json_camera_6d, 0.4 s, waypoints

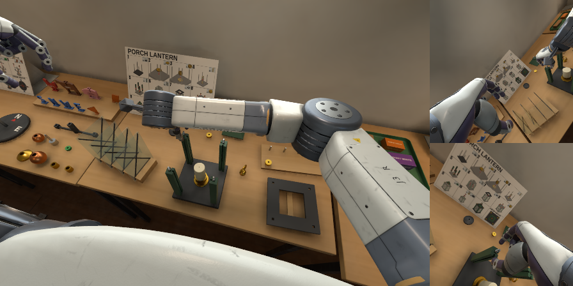R -99 -37 605, 0 59 81, 26 -78 57, 22, tips 16 21 124, 16 70 126, 7 45 65, -10 42 58, -22 41 53. L -396 -152 400, 2 55 83, -56 70 -45, 55, tips 15 -11 124, 24 -79 126, 6 -83 125, -10 -40 66, -21 -39 60. Base. Head 14 55. Camera 1454, 0 -57 -82
{"right": {"position": [-0.099, -0.037, 0.605], "rotation": [-0.966, -0.211, 0.151, 0.260, -0.783, 0.565], "gripper": 0.022, "thumb": [0.016, 0.021, 0.124], "index": [0.016, 0.070, 0.126], "middle": [0.007, 0.045, 0.065], "ring": [-0.010, 0.042, 0.058], "little": [-0.022, 0.041, 0.053]}, "left": {"position": [-0.396, -0.152, 0.400], "rotation": [0.830, 0.455, -0.321, -0.557, 0.696, -0.453], "gripper": 0.055, "thumb": [0.015, -0.011, 0.124], "index": [0.024, -0.079, 0.126], "middle": [0.006, -0.083, 0.125], "ring": [-0.010, -0.040, 0.066], "little": [-0.021, -0.039, 0.060]}, "base": [0.000, 0.000, 0.000], "head": [0.240, 0.961]}

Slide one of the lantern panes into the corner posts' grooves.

{"right": {"position": [-0.024, -0.038, 0.565], "rotation": [-0.966, -0.210, 0.152, 0.259, -0.783, 0.566], "gripper": 0.022, "thumb": [0.015, 0.021, 0.124], "index": [0.015, 0.073, 0.125], "middle": [0.006, 0.044, 0.074], "ring": [-0.010, 0.040, 0.065], "little": [-0.022, 0.040, 0.058]}, "left": {"position": [-0.394, -0.132, 0.446], "rotation": [0.621, 0.644, -0.448, -0.783, 0.541, -0.307], "gripper": 0.027, "thumb": [0.015, -0.026, 0.124], "index": [0.024, -0.066, 0.126], "middle": [0.006, -0.067, 0.125], "ring": [-0.010, -0.040, 0.067], "little": [-0.021, -0.039, 0.060]}, "base": [0.000, 0.000, 0.000], "head": [0.240, 0.961]}
